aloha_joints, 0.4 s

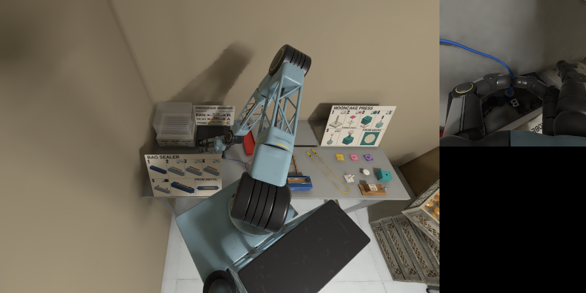R joints 51 73 22 120 -27 -22 -81, 583 -143 39, 45 27 -85, 37 81 45, 0, tips 0 -15 157, 30 95 176, 0 8 159, -30 95 176. Torso joints 808. Base. Head -32 57. Camera -1 167 1096, 46 -28 -84, -52 -85 0
[0.890, 1.275, 0.382, 2.091, -0.473, -0.379, -1.414, 0.00, 0.000, -0.015, 0.157, 0.030, 0.095, 0.176, 0.000, 0.008, 0.159, -0.030, 0.095, 0.176, 0.808, 0.000, 0.000, 0.000, -0.551, 1.000]

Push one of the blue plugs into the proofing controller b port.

[0.891, 1.277, 0.387, 2.075, -0.478, -0.364, -1.411, 0.00, 0.000, -0.002, 0.150, 0.030, 0.095, 0.176, 0.000, -0.011, 0.147, -0.030, 0.094, 0.176, 0.808, 0.000, 0.000, 0.000, -0.551, 1.000]
